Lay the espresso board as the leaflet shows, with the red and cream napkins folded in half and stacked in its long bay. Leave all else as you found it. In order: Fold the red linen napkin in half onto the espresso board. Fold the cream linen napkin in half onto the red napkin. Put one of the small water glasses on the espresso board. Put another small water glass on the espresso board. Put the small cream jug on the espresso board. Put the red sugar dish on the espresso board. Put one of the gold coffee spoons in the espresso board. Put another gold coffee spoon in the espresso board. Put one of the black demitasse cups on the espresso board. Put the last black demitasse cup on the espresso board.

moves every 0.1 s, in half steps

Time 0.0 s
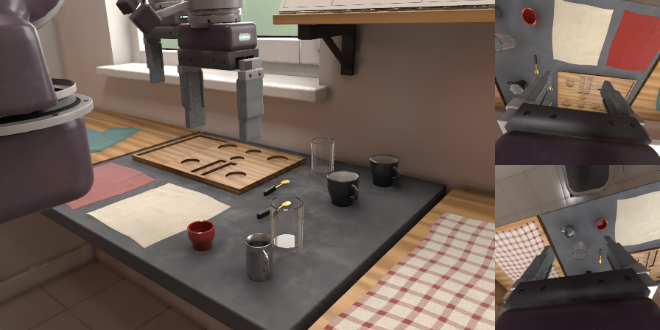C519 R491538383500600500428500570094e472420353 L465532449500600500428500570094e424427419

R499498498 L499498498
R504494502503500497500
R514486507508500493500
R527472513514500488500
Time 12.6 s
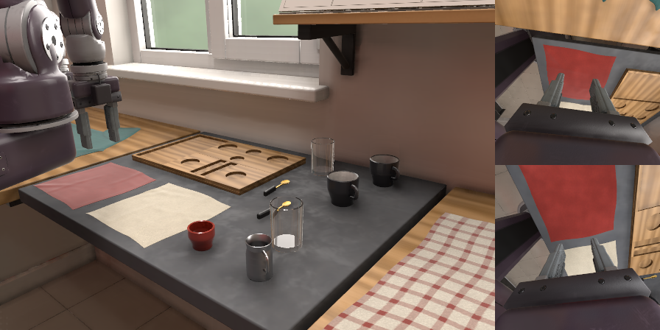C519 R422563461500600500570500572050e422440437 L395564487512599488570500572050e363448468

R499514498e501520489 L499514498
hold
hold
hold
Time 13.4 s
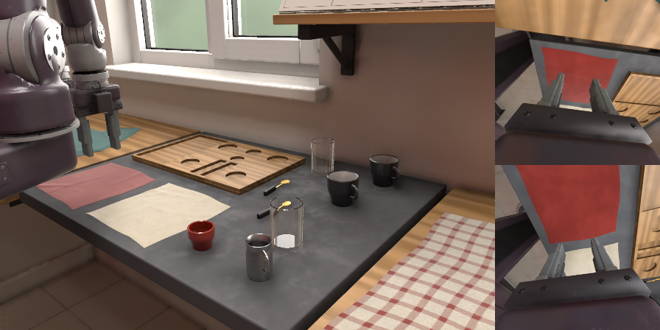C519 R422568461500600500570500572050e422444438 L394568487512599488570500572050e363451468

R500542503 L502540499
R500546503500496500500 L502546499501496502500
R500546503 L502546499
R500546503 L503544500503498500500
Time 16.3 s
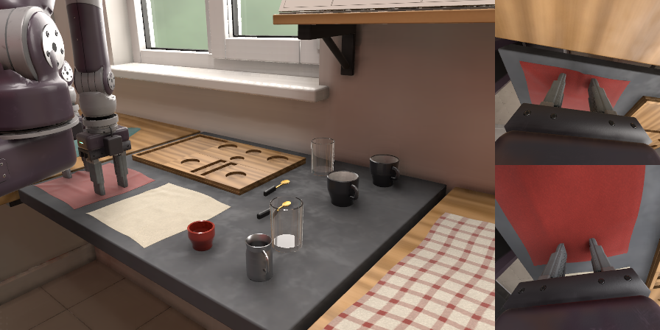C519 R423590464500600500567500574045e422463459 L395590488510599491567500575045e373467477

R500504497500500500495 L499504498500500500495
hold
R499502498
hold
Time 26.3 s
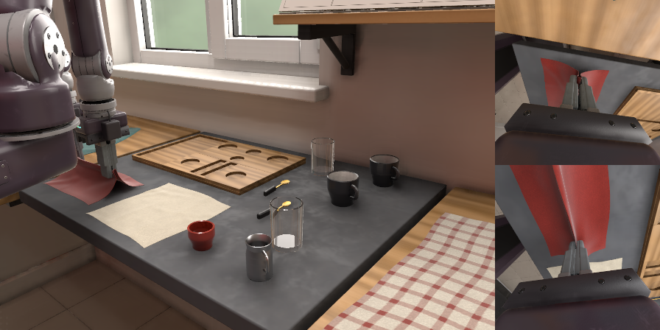C519 R423581464500600500567500575002e422455451 L395581488510599491566500575008e369460473

R500460497e499470469 L500462497
R499464498e499472469 L500464497
R499464498 L500462500
R500462497 L500462500
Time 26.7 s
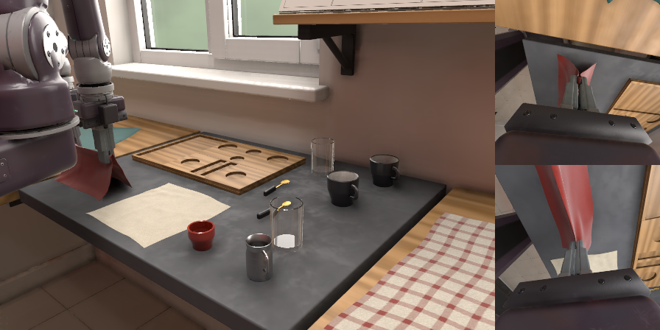C519 R423573464500600500567500575002e422448444 L395572488510599491567500575008e366454470

R502462499 L502460499
R500466500 L500464497
R499470498 L499468498
R499476498 L499476498
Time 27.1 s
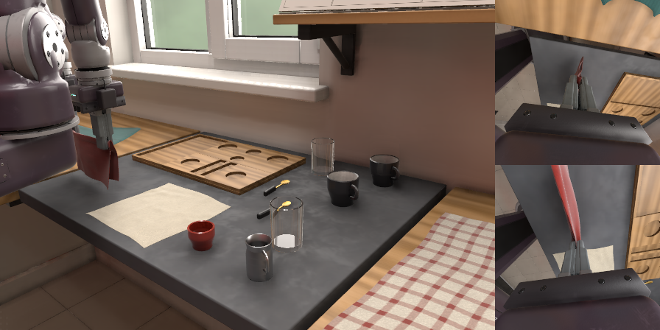C519 R423565464500600500567500574002e422443438 L395565488510599491567500575008e363449467

R499484498 L499484498
R499490498 L500490497
hold
hold
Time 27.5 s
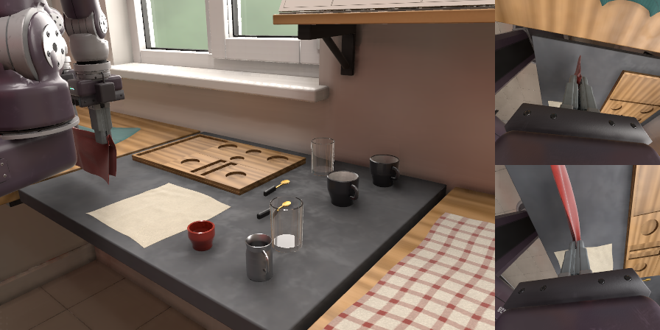C519 R423563464500600500567500575002e422442435 L395562488510599491567500575008e362448466

L500500500
hold
hold
hold
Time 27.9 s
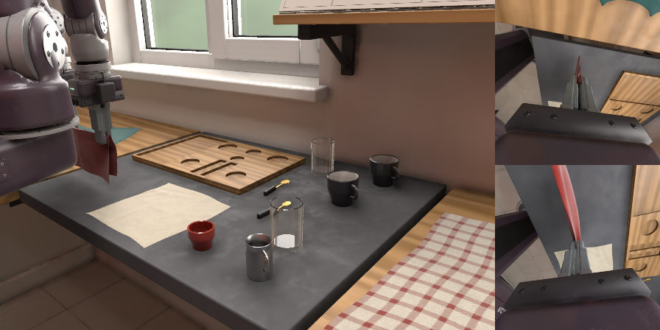C519 R423563464500600500567500574002e422442436 L395563488510599491567500575008e362448466

hold
hold
hold
hold
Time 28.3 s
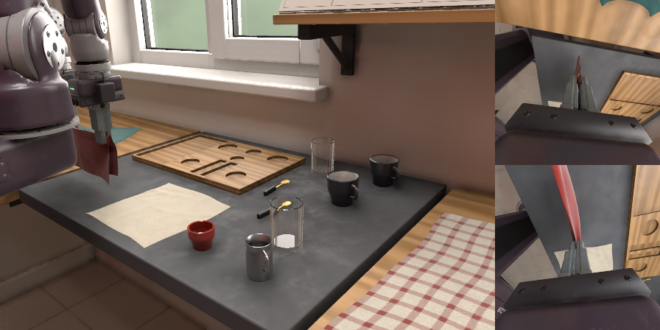C519 R423563464500600500567500574002e422442436 L395563488510599491567500575008e362448466

hold
hold
R504498507502496499500 L500498503500496500500
R509494516502490499500 L501498507502490499500
R514492525502484499500 L500496513502484496500
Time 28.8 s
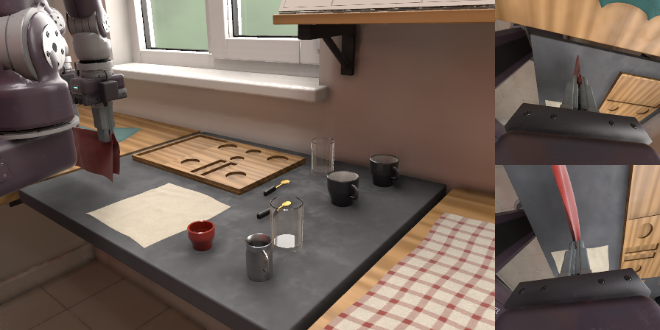C519 R424562467500600501563499578002e422442436 L396563489511599492563499578008e362448466

R518492532502480496500 L500494516502480496500
R521494545502476496500 L503494519503476497500
R523494551502472496500 L506494522503472497500
R525494553505470496500 L508494522503470497500
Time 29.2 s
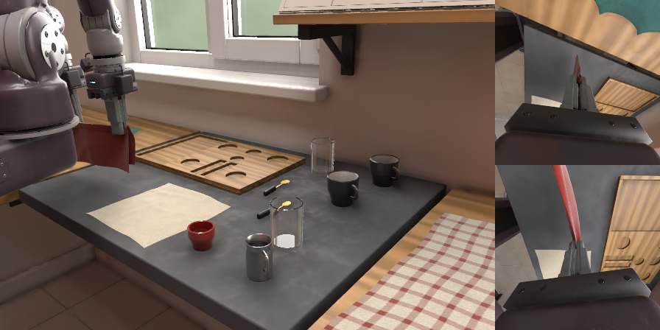C519 R428562475502600501549498587002e424444440 L396562493515599495549497587008e361448467

R525494553506470495500 L510494518505470496500
R525496553506470495500 L512494516505472496500
R525498553506470498500 L513494518505472496500
R523498554506470498500 L514496519506470495500
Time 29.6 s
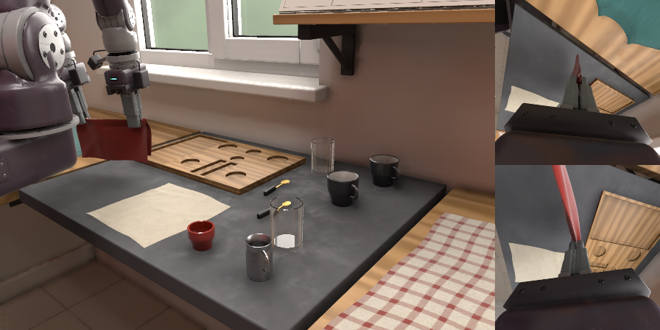C519 R434561488504600506526493596002e427447444 L400561498518598503526493596007e361447467

R522498555507470496500 L514498519506470495500
R520496554507472496500 L514498517506470498500
R520496554507472496500 L516496518506470498500
R520496554507470496500 L519496518506472498500
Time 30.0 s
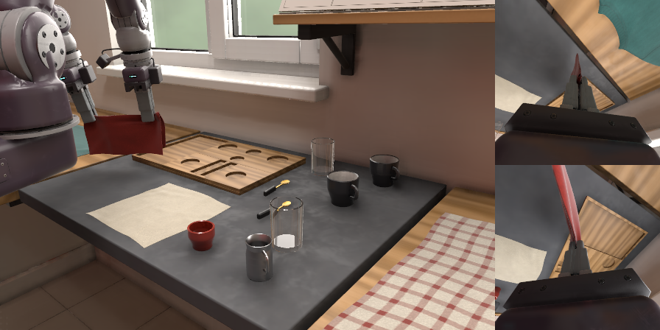C519 R438561499504599511507489599002e429450449 L402560502519598510506489599007e363447468

R522496553507470499500 L520498517506472498500
R519496552507470499500 L522500516509470498500
R517498554509472498500 L522500516509470498500
R516502552509472498500 L523500517507470499500
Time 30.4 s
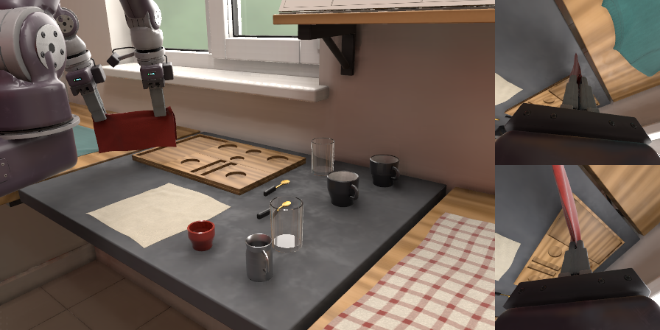C519 R443561513502599517482484597002e432454453 L408561507516597520482483597007e367448468

R515502554508470501500 L526502517507470499500
R515502554508470501500 L527502519508470501500
R515502554508470501500 L527502519508470501500
R516502552510472502500 L529502518508470501500
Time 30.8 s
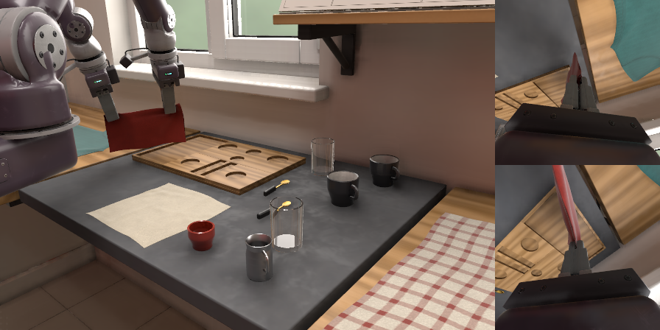C519 R447561525497598522461479589002e435460459 L414562511510595528461478589007e372453467

R516502549510472502500 L530502516508470501500
R515504548510470502500 L533504517508470501500
R513506549510470502500 L534506515510472502500
R513506549510472505500 L534504518510472502500
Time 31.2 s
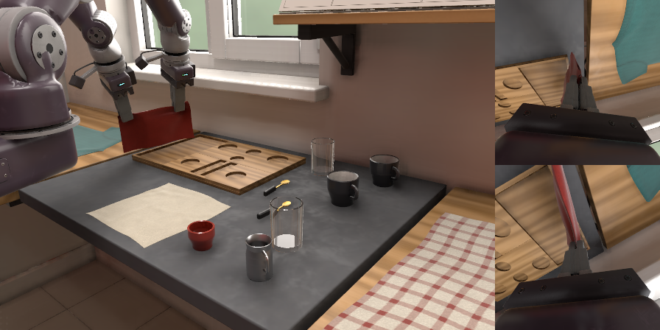C519 R450563535489596526443472577002e440468464 L421563515502593536443472577007e378458468

R512506548510472505500 L534504518508472503500
R511504543508474503500 L530506516508474503500
R509506535507478502500 L526506512507478502500
R505504524505484503500 L519504507504484502500
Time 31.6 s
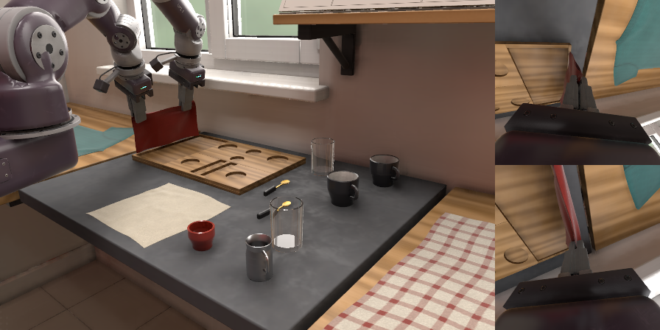C519 R453565544482594528431467564002e444478468 L428564518492592539431467564007e386465469

R502502514504490502500 L512502505504490502500
R501498507503494500500 L505500503
hold
R499498498 L499498498
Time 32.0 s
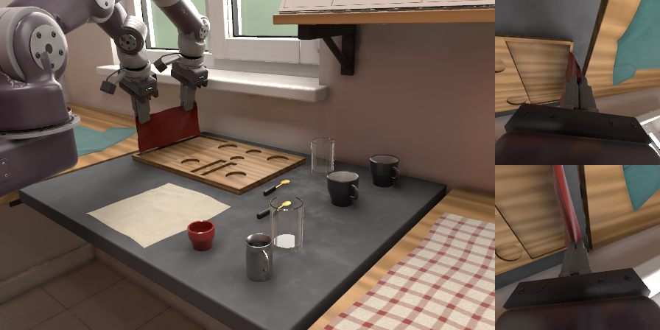C519 R453565546480594529429466561002e445481469 L429565519490591540429465561007e388468469

hold
hold
hold
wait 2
R496502501 L497500500
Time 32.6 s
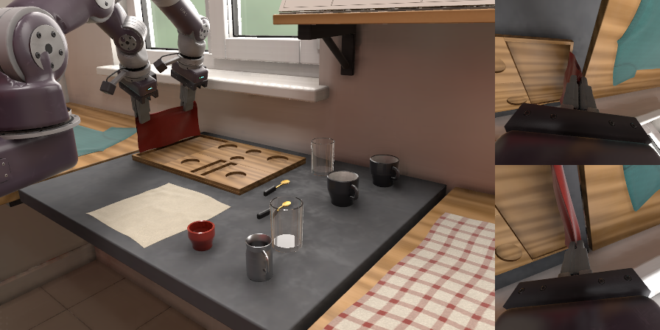C519 R453565546480594529429466561002e445481469 L429565519491591540429465561007e388468469

R494506502 L498504501
R494510502 L498508501
R497510500 L497508500500498500500
R502510496501500502500 L499510496
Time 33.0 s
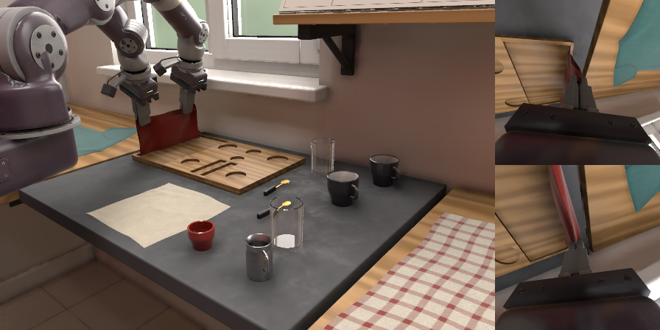C519 R453567547480594529429466561002e445483470 L429567519490591540429465561007e389469470

R506508492 L505510490501500502500
R509508489501500502500 L511508488
R512506487501500502500 L514506485501500502500
R514508485 L515510484
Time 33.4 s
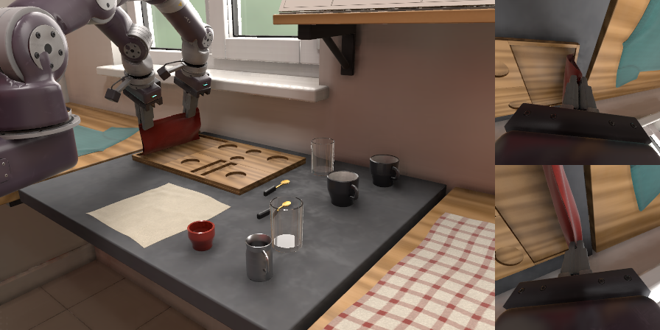C519 R455569544479593530429464561002e447483469 L432569517489590541429464561007e391471469

R514512485 L514512485
R513514484501500502500 L515514487
R513514484 L515516487501500502500
R514516485501500502500 L514518485
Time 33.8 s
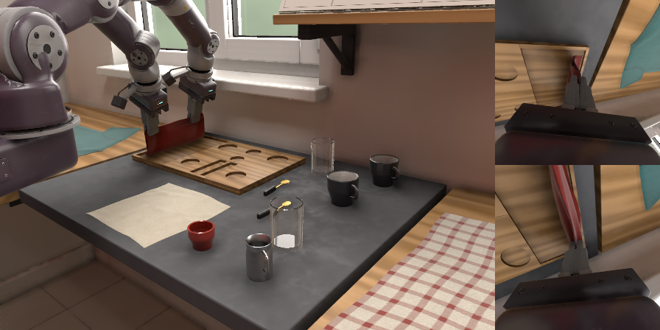C519 R458573541478593530429463561002e449483468 L435573514488590542429463560005e394475468

R515518484501500502500 L514520485501500502495
R515518484 L514518485
R514518485501500502500 L514518485503502500500
R514520485501500502500 L514518485
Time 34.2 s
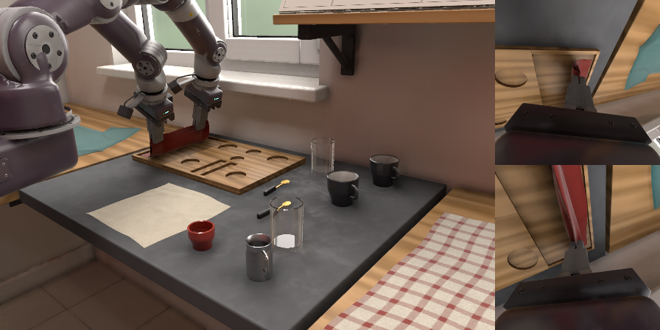C519 R462577538476592531430462560002e452485468 L439577511487589543430461560002e398479466

R514520485503500500500 L513518484501500502500
R514520485503500500500 L514518485501500502500
R514518485501500502500 L515518487501500502500
R514518485501500502500 L515516487
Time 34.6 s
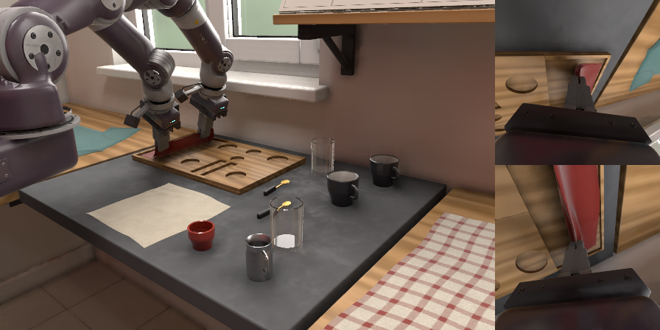C519 R466582535475591532430460560002e455487467 L442582508486589543431460560002e401484465

R512516487501500502500 L512516487501500502500
R508512488 L508514488
R505508490 L505510490
R505504493 L503504495
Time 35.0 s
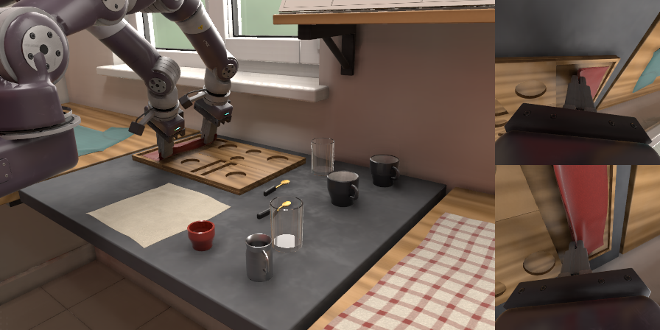C519 R468585533475591533431459560002e457489466 L445585506485589544431459559002e403488463

R503504495 L502502496
hold
hold
R497496500
hold
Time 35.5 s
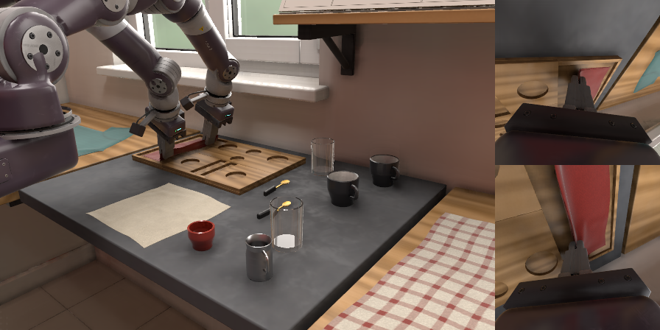C519 R468586533475591533431460560002e457489466 L445585506485589544431459559002e404488463

hold
hold
L496498498
L494498500
hold
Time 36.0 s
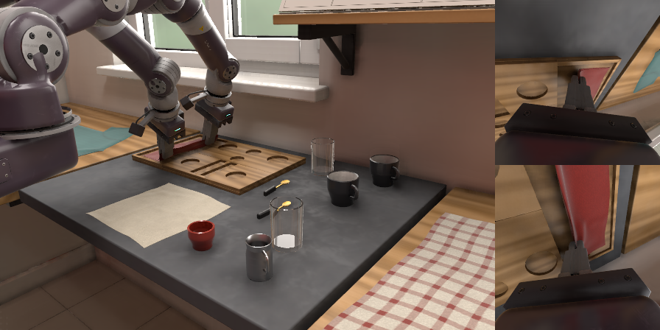C519 R468585533475591533431460560002e457489466 L445585506485589544431459559002e404488463

hold
hold
R497496500500500500514 L499498498502500499514
R499496498500500500515 L499498498502500499515
R499496498 L497496497500500500500
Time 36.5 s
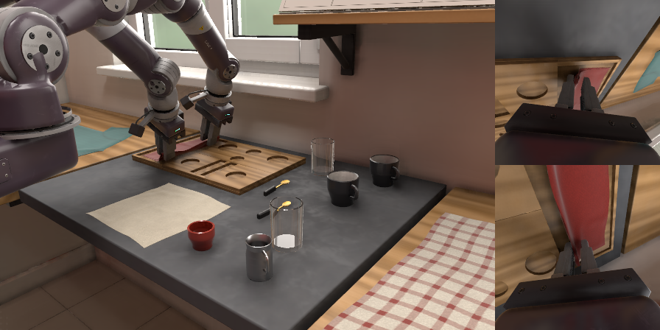C519 R468585533475591533431459560017e457489466 L445585506486588544431459559017e404488463

hold
R497496500
hold
R499494496 L502496499
R502494493 L505494496
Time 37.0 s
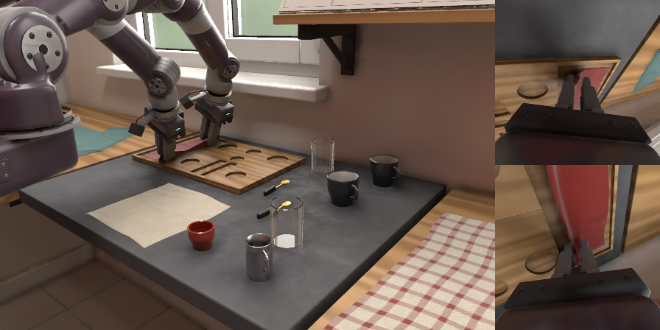C519 R468585533475591533431459560017e457489466 L445585506485589544431459559017e404488463

R506492492 L506492492
R509490489 L509490489
R509486487 L511486488
R511484485 L511484485
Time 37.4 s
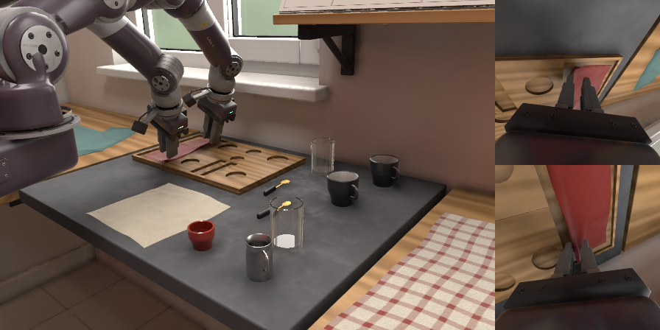C519 R470583531475591533431459560017e459487464 L447583504485589544431459559017e404488462

R513480484 L511480485499500498500
R513474484497500497504 L511476485497500497504
R510468484495500494500 L507470483495500494500
R507462483493500492507 L504464483493500492507
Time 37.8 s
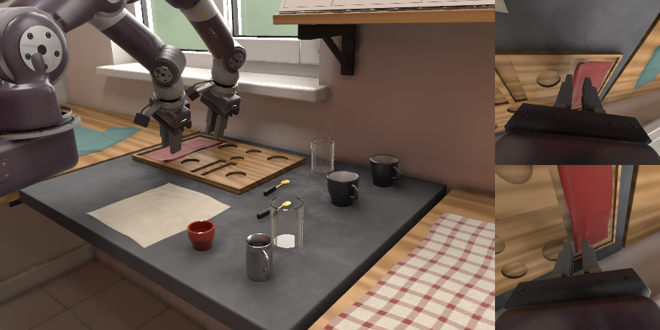C519 R474578528477592531430462560021e459482462 L450578501488590542430462560021e404484460

R501460483492500491500 L501460483492500491500
R498460486492500491505 L500460487492500491505
R495464488492500491500 L496464490492500491500
R493472492493500492500 L496472493493500492500
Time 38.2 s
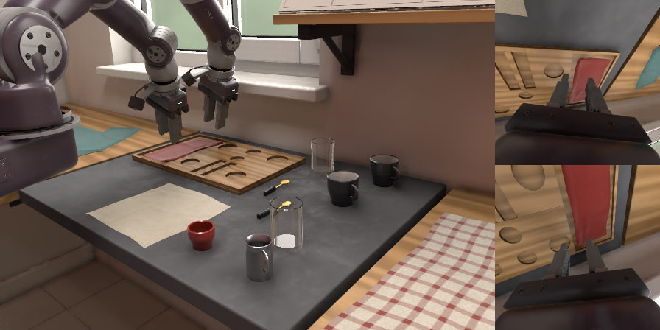C519 R474570525483595527428469562033e456474460 L450570498494593537428470562033e400476459

R495484494496500495500 L496484495
hold
hold
hold
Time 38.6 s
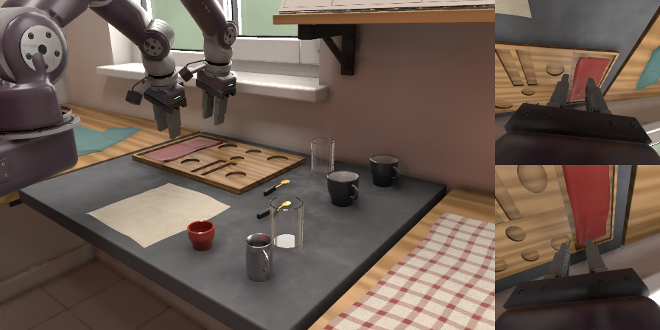C519 R474568524485596525428472563033e455473460 L450568497495593536427472563033e399474459

R498498494499504498504 L492496494499504498500
R497496487497508497503 L485494489497510497503
R495492476496514498500 L481492484497516497500
R495490467495520497500 L477490483495520497500
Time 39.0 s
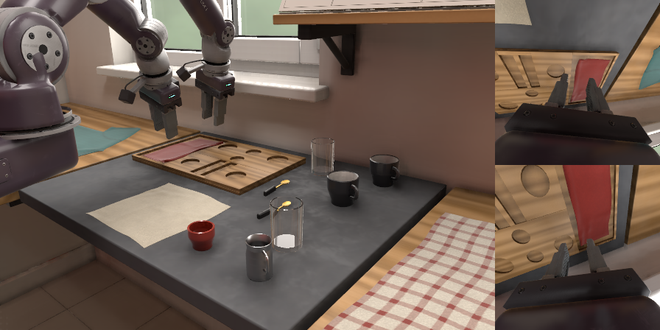C519 R474568521487596524431474568036e454470459 L448567495499594535431474568036e396471459

R496492456493526495500 L473490478495524497500
R495492449493528495505 L469492474493528498504
R494492444492530497500 L468492472492530497500
R494494441490530498503 L471492472492530497500
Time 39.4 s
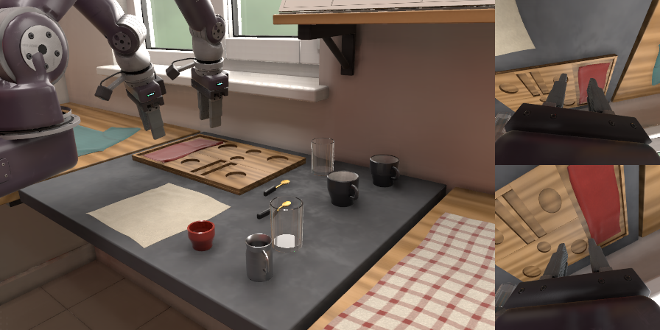C519 R473566511494598521446479582041e452463454 L442566490508595530446479582040e389464457

R495494439492530499500 L475494474492530499500
R496496437492532499500 L476496476492530499504
R498496436492532499500 L479494473492530499500
R495496433492530499503 L481496472493530501500
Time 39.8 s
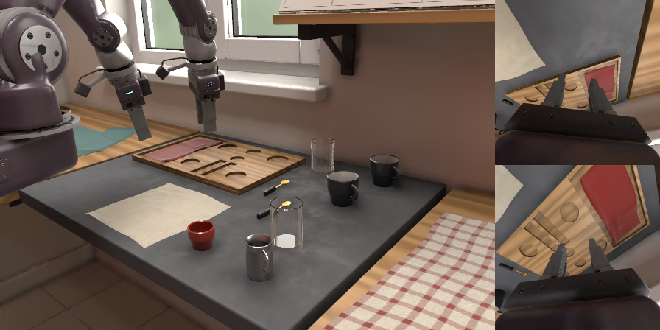C519 R473566500499598517464483592043e450457448 L438565485514596522464484592044e384458457

R495496433492530499500 L484498472493530501500
R495498433492532499500 L485498473493532501503
R494498431493532501500 L486498472493532501500
R494498431493530501500 L488498471493530501500
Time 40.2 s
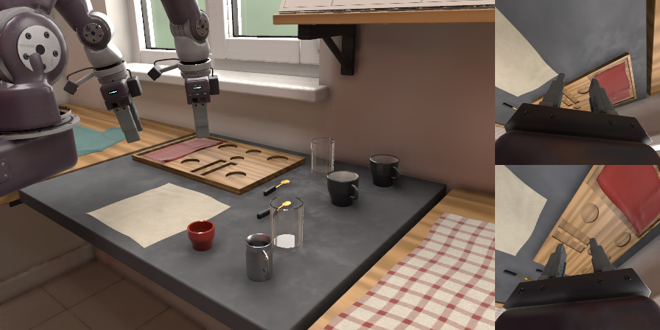C519 R472566485502599512486488598046e448452442 L435565480518597514486489598047e382456456

R493500427493532501500 L491498468494532502500
R491502423493534501505 L494498466494534502500
R493502419494536502500 L497504463494536502500
R496504413493536504500 L501508462494536502505
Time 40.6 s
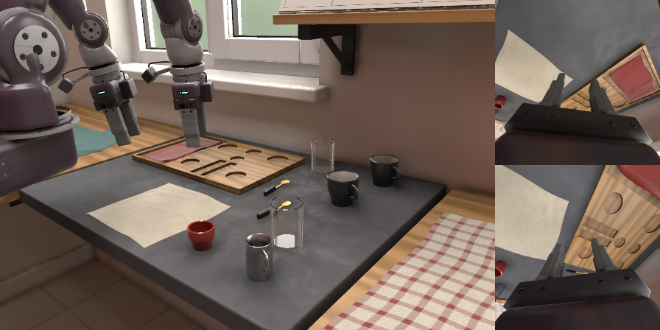C519 R470566467503600507514493599051e448448436 L433565472519598504514493599047e381455455

R497506408494538502500e515486471 L506510458495538504500e506508498
R493510403494538502500 L509510455495538504497
R493512406495536504500 L512512453495536504500
R494514413495534504503 L512514453497534503500
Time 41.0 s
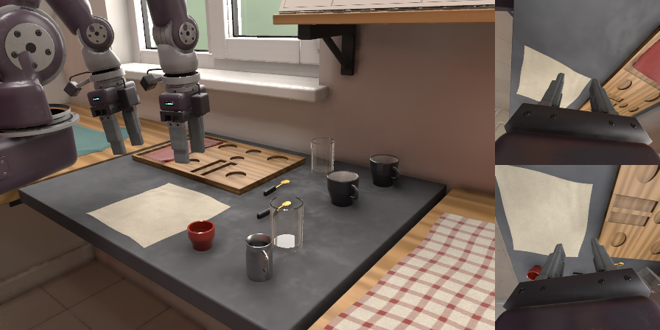C519 R469568447502600503541497591051e451445429 L436568462515599496541497591049e384457453

R493514422495532504500 L513514457497532503500
R491516428497530503496 L511514461497528503500
R491518441497524500500e516510478 L511516470498524501500
R492520454497518500500e513516481 L507520475498520501500e522512494
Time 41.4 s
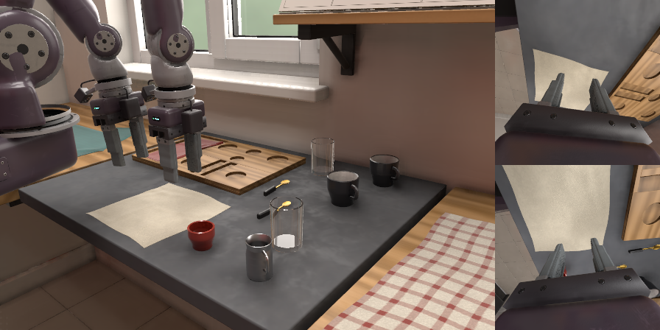C519 R468572432500600501560499580050e455447423 L439572454512599492560500580049e388461451

R493526464498514501500 L506526479500514500500
R495532473498512501500 L503532482500510500500
R494536481500508500500 L502536487500508500500
R495538491 L500536494
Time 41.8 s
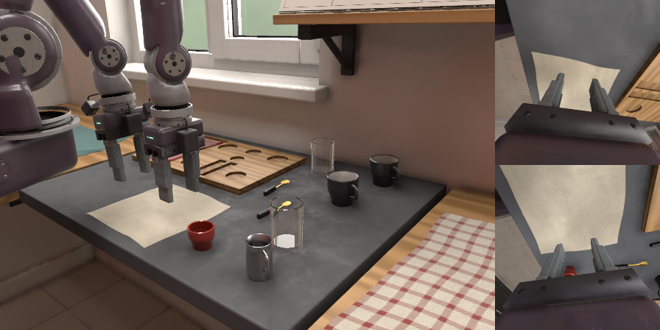C519 R467579426500600500567500574050e460452422 L440579450510599491567500574049e393465449

R495536497 L497532497
R497530500 L497530500
R499524498 L497526500
R499520498 L497520500
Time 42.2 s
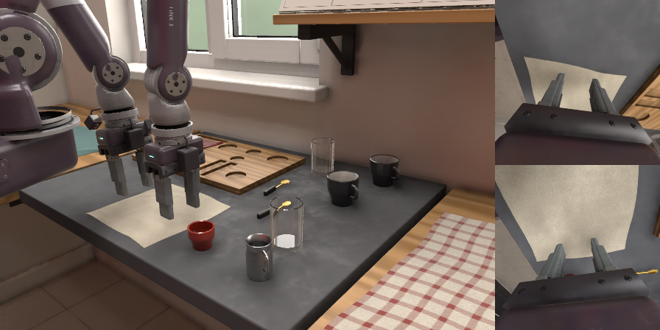C519 R467586426500600500567500574050e466459425 L440586450510599491567500574049e396470450

R499514498 L497514500
R500508500 L499508498
Re436510463 L499504498
R497500500
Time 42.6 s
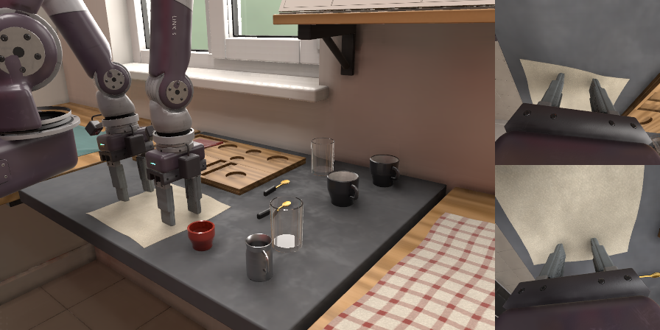C519 R467589426500600500567500574050e467462426 L440588450510599491567500574049e397472450

Re435506461
Re433506460
L497498500
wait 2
R499502498 L496504498
R497506497 L497510497
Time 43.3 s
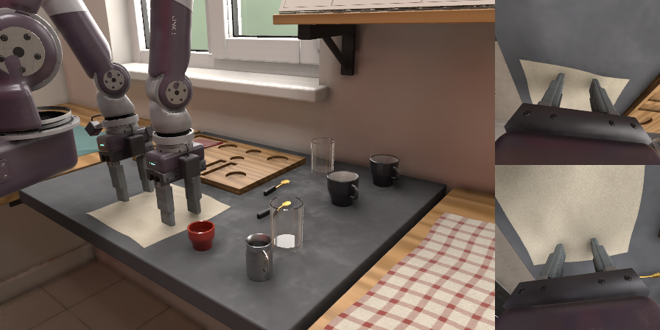C519 R467589426500600501567500574050e467462426 L440588450510599491567500574049e397472450

R496506498 L497510497
R497504500 L499506498
L499504498
R497504500
